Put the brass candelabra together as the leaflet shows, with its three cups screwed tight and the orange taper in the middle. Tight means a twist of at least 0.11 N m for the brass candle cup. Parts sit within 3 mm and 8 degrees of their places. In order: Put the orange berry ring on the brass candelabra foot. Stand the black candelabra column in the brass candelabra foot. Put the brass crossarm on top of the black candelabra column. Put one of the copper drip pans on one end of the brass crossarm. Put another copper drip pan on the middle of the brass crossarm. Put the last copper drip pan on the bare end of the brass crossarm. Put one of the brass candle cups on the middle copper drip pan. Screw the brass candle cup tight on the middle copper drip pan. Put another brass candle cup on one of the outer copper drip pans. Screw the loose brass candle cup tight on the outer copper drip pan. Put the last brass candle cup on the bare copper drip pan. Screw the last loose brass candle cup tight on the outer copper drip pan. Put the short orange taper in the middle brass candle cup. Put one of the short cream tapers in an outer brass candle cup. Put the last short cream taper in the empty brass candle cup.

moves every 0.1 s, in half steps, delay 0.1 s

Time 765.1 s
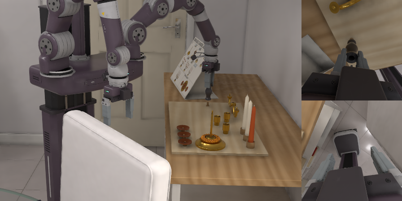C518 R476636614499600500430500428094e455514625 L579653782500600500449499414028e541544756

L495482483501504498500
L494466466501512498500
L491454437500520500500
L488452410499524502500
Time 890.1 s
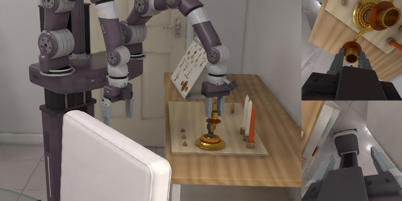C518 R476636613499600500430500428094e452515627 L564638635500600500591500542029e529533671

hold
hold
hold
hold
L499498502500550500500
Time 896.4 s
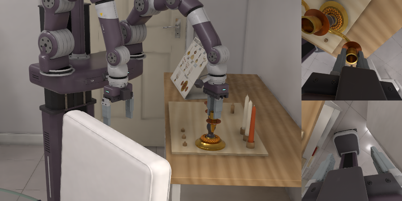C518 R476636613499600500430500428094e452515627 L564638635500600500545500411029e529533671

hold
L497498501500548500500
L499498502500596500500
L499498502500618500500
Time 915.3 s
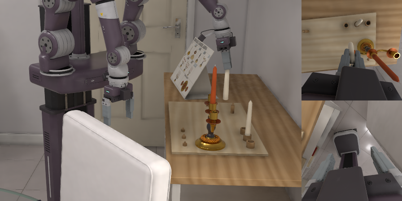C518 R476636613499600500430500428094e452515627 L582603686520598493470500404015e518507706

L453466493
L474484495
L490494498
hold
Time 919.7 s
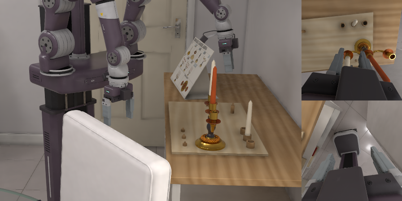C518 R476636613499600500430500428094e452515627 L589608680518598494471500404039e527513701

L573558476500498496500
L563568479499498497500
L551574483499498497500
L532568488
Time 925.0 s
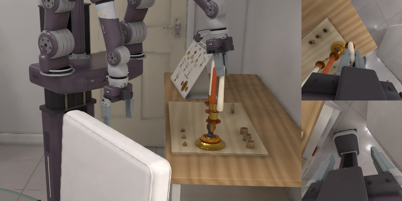C518 R476636613499600500430500428094e452515627 L568597630514598485427500432014e516512683

L487500512
L475502523
L474506524
L480510520
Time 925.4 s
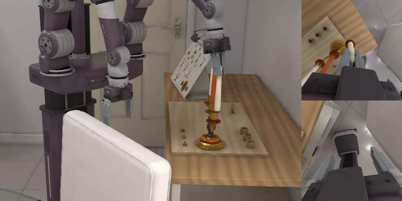C518 R476636613499600501430500428094e452515627 L565598633514598484427500432014e514510685

L490506511
hold
L497500501
hold
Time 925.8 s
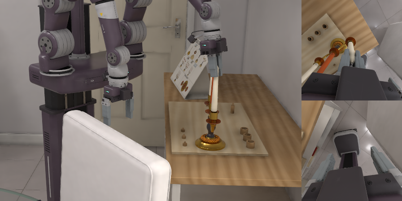C518 R476636613499600501430500428094e452515627 L564599634514598485427500432014e513510686

hold
L497498501
L497502501
L497510501
L497518501
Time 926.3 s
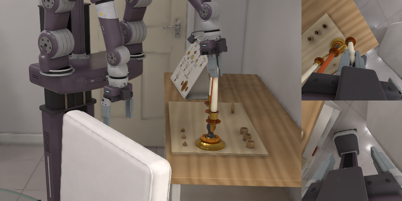C518 R476636613499600500430500428094e452515627 L563600634514598485427500432014e513510686

L497520501
L497520501
L497518503
L497518503
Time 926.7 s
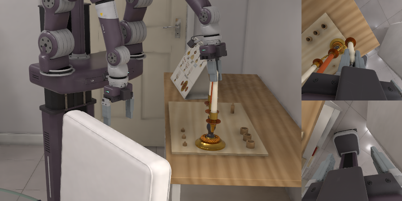C518 R476636613499600500430500428094e452515627 L564605634514598485427500432014e514511685

L497510501
hold
hold
hold
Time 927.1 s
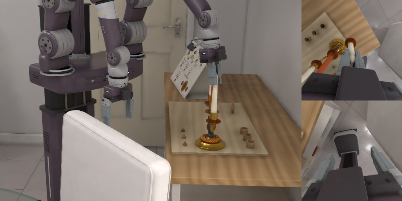C518 R476636613499600500430500428094e452515627 L563607634514598485427500432014e515512684

hold
hold
L499500504
hold
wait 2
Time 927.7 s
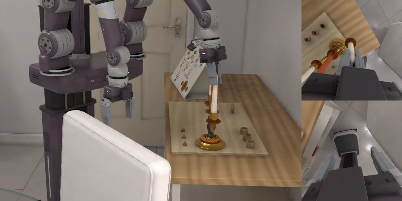C518 R476636613499600500430500428094e452515627 L564607635514598484427499432014e515512684

L497500501502502501525
hold
L499498502500500500500
hold
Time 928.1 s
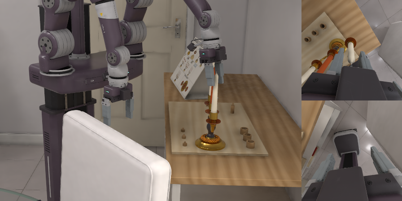C518 R476636613499600500430500428094e452515627 L563607635514598485426500433039e515512684

hold
hold
L494488504
L491478507
L487468512
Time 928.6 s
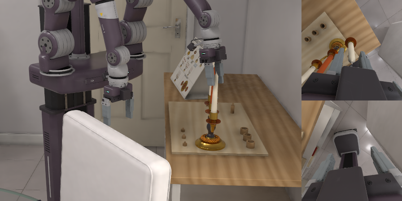C518 R476636613499600501430500428094e452515627 L563606635514598484426500432039e515512685

L479466516502502501540
L453476519507506505540
L424490521513510511540
L407508521518514515518
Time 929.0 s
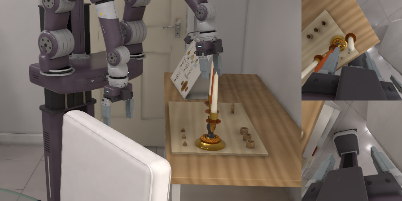C518 R476636613499600500430500428094e452515627 L558600638512598486425500434076e510508688

L408520519520516516500
L429528514517514513500
L452528510512510509500
L475520505
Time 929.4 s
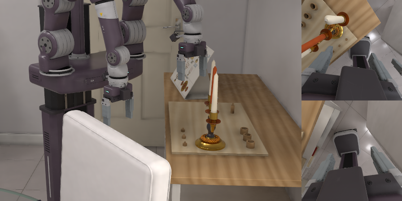C518 R476636613499600500430500428094e452515627 L541604641503600497419501442094e505507687

hold
L497500503499500502500
hold
hold
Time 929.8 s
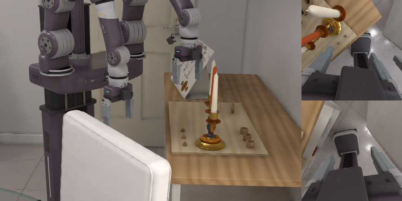C518 R476636613499600500430500428094e452515627 L538607642500600500418500443094e505507686

hold
hold
hold
hold
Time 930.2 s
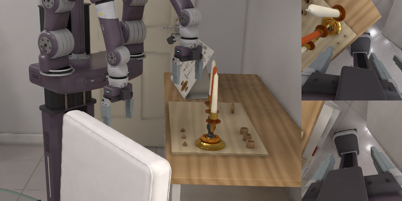C518 R476636613499600501430500428094e452515627 L538607642500600500418500443094e505507686

hold
hold
hold
hold
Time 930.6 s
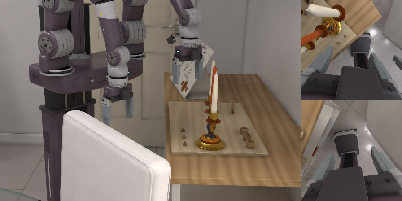C518 R476636613499600500430500428094e452515627 L538607642500600500418500443094e505507686

done
